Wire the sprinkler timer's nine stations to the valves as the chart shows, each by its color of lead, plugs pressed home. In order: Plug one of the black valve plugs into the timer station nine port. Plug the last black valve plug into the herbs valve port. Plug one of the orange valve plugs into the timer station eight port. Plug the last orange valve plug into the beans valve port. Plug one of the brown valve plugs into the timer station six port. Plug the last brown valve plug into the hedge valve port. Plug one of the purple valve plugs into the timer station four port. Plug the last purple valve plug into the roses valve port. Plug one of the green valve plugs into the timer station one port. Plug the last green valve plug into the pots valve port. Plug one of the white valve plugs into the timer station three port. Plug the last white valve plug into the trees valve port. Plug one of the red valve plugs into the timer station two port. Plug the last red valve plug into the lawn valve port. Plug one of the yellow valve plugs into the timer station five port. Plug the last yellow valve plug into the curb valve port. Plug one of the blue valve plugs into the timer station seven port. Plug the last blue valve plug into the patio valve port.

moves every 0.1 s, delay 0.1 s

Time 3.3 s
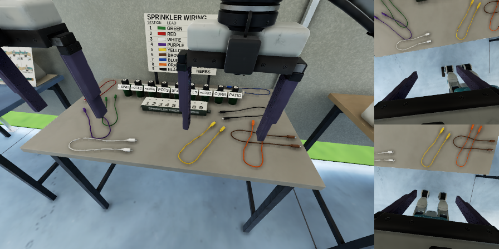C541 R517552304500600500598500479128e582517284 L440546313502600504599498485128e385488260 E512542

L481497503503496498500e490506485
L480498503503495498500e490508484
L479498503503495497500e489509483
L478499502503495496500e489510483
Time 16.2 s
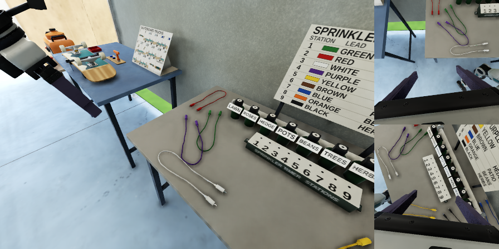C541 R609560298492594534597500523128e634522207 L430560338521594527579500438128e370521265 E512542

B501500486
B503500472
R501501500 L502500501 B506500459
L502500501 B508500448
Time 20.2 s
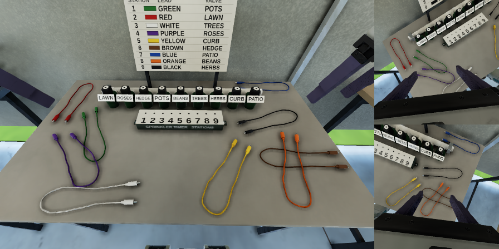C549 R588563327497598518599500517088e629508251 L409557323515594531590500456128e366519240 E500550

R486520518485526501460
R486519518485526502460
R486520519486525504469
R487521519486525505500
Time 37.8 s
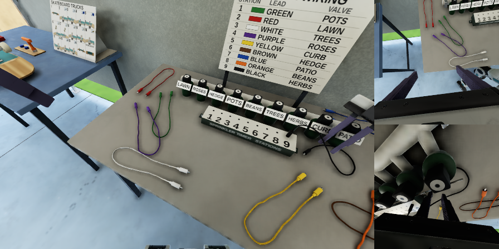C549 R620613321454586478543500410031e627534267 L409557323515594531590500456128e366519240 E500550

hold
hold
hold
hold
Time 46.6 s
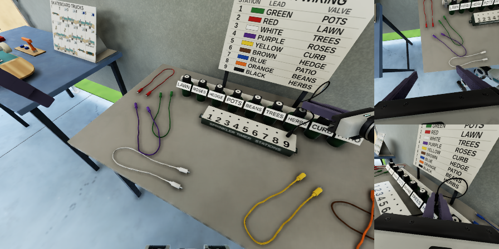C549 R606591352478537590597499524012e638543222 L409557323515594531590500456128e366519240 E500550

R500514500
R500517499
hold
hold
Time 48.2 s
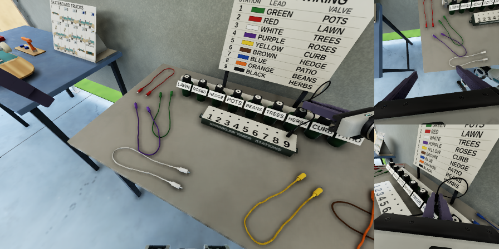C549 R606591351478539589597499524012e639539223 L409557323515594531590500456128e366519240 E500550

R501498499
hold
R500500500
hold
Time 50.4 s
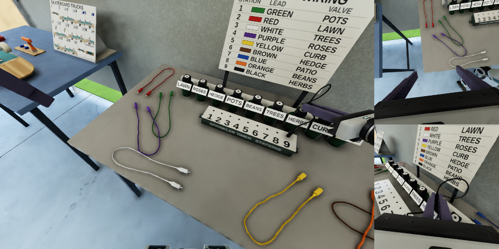C549 R607593351478539589597499524012e638540223 L409557323515594531590500456128e366519240 E500550

hold
hold
R500498500500500501515
R500498500500500501511
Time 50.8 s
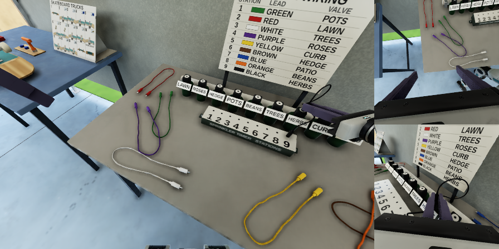C549 R607593351478539589597499524012e638540223 L409557323515594531590500456128e366519240 E500550

R499498500501500500500
hold
hold
hold
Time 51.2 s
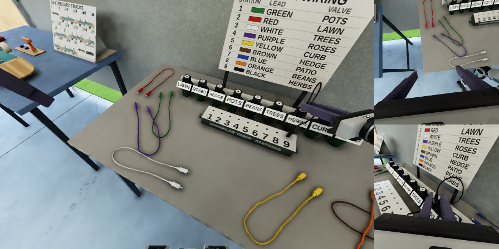C549 R607593351478538590597499524023e639540223 L409557323515594531590500456128e366519240 E500550

R501501499
R501499497
R502497495
R503496493499500500500
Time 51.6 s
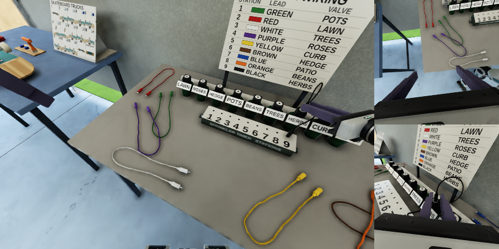C549 R607593351478538590597500524023e638540222 L409557323515594531590500456128e366519240 E500550

R503495492498499500500
R502494491498499499500
R503493491498499499500
R503493492
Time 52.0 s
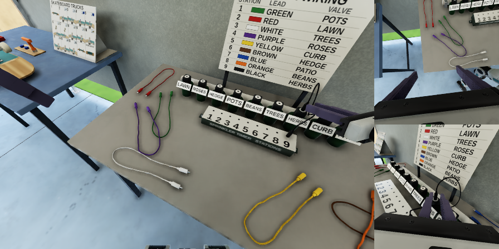C549 R608590347478540589597500525023e638535219 L409557323515594531590500456128e366519240 E500550

R504495493498500500500e498478500
R504494495497500499500e498472504
R499495495496499499500e497470508
R499494495497499499500e496471507
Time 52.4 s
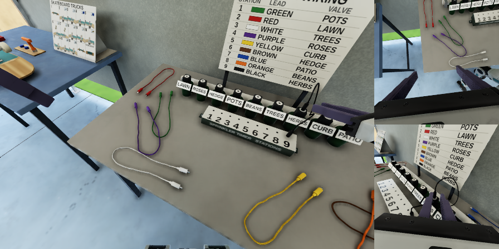C549 R610587344478543587597499525023e638525219 L409556323515594531590500456128e366519240 E500550

R501495495498499499500
R500495496498499499500
R499496496497499499500
R501495495497499499500
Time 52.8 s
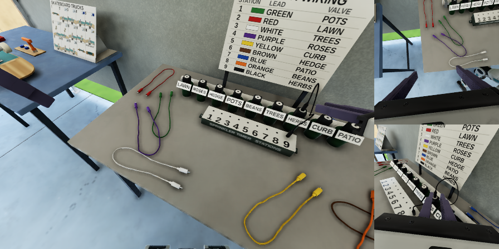C549 R610585342477547585597499526023e636514222 L409557323515594531590500456128e366519240 E500550

R500495495497499500500
R500495495497499500500e490477507
R501496495497499499500e490480505
R501495494497499499505e489479506
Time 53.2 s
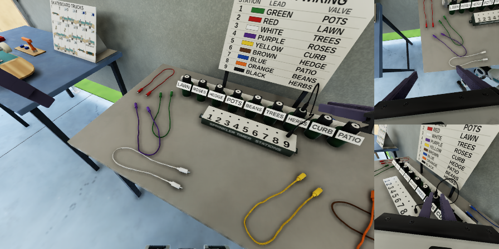C549 R610583340477551583596499528023e632502225 L409557323515594531590500456128e366519240 E500550

R500489491493498498500e475458514
R498482486488497496500e452436526
R494478484485496495500e439435530
R490480484485496496504e450456516
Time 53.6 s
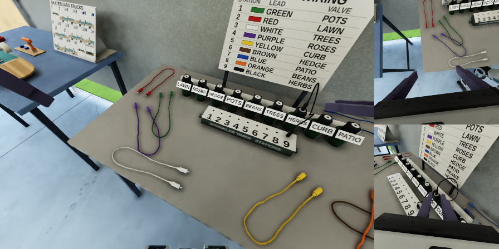C549 R610579337476558578595499530028e619484232 L409556323515594531590500456128e365519240 E500550

R489484487487496496500e475479497
R489487490489497496500e493493486
R489486492490498496500e500498485
R489486492490498497500e501500488
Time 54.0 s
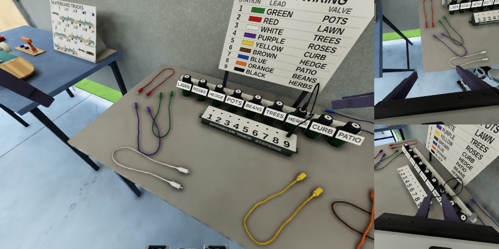C549 R605570330477576561593499536032e606472233 L409557323515594531590500456128e366519240 E500550

R487486490489497496500e500500492
R479483488485496494500e498499496
R475480487483497493500e497498502
R481484490487498494500e497498506
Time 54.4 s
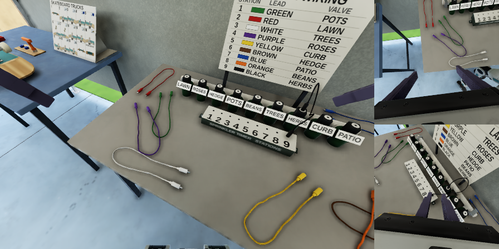C549 R598563325480587545591500541032e605471229 L409557323515594531590500456128e365519240 E500550

R489491493492498496500e498499506
R495496497496499499500e500500504
Re501501502
R500500500500500500500
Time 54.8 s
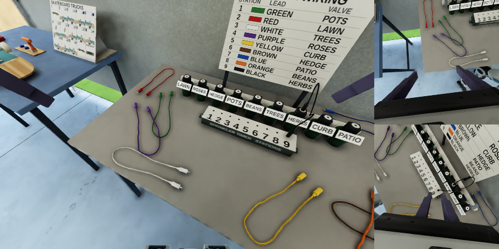C549 R592558322486594532590499543032e604471230 L409557323515594531590500456128e366519240 E500550

hold
R500500500
B500500498
B500500491
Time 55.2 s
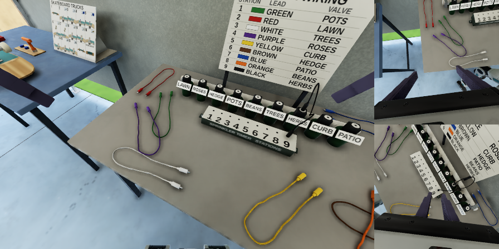C549 R592558322486594531590499543032e604470230 L409557323515594531590500456128e366519240 E500550

B500500477
L501500500 B500500462
B500500449
R501500499 L501500501 B500500439
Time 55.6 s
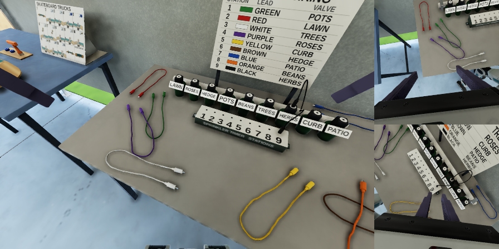C549 R592558322486594532590499543032e604470230 L409557323515594531590500456128e366519240 E500550

R501500499 L501500501 B500500433
B500500430
B500500431
R500500500 B500500436
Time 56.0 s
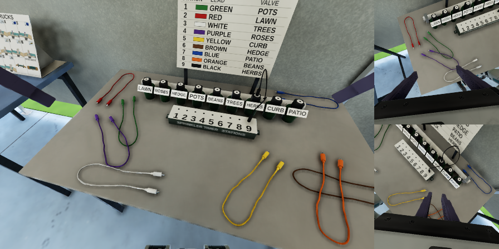C549 R593558322486594532590499543032e604471230 L409557323515594531590500456128e366518240 E500550

B500500444
B500500454
B500500468
R499500501 L499500499 B500500483
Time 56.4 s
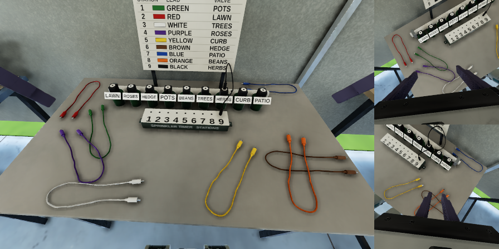C549 R593558322486594532590499543032e604471230 L409557323515594531590500456128e366518240 E500550

R498500501 L498500499
hold
hold
hold
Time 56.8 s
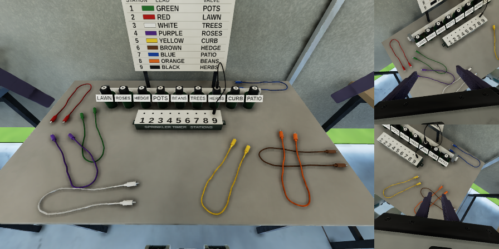C549 R592558322486594532590499543032e604470230 L409557323515594531590500456128e366519240 E500550

hold
B500500495
B500500482
B500500464
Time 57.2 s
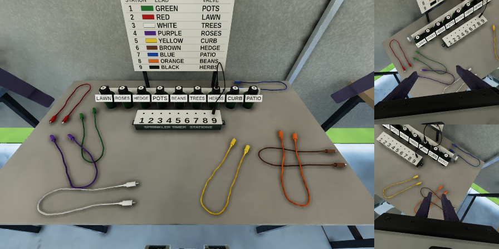C549 R592558322486594532590499543032e604470231 L409557323515594531590500456128e366519239 E500550

R501500499 L502500501 B500500449
R502500499 B500500442
B500500444
B500500453
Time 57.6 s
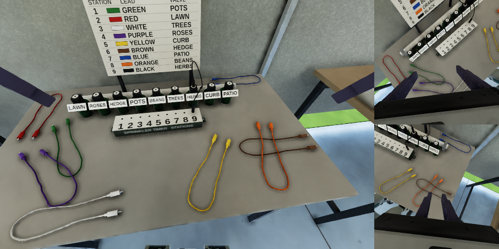C549 R593558322486594532590499543032e604470232 L409557323515594531590500456128e365518237 E500550

B500500468
R499500501 L499500499 B500500486
R498500501 L498500499
hold
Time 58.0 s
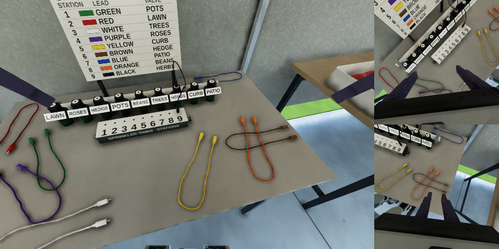C549 R592558322486594532590499543032e604471230 L409557323515594531590500456128e366518240 E500550

hold
hold
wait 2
R499499501501500501500
R498498502502499503500
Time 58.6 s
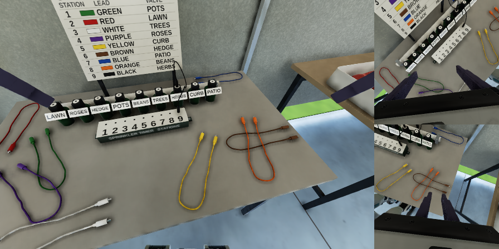C549 R592558322486594532590499543032e604470230 L409557323515594531590500456128e366519240 E500550

R496497504504498504500e507505495
R495495506506497506500e508505493
R493494507508497508500e512508491
R493492509510496509500e515512489
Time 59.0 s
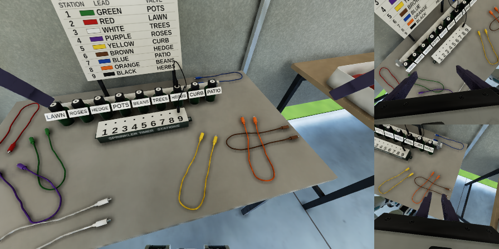C549 R591557324479591536589502546032e607472228 L409557323515594531590500456128e366519240 E500550

R492489510511495510500e517515489
R491486512513496511500e519518488
R491484515516496512500e521521487
R492481516517496513500e523524488
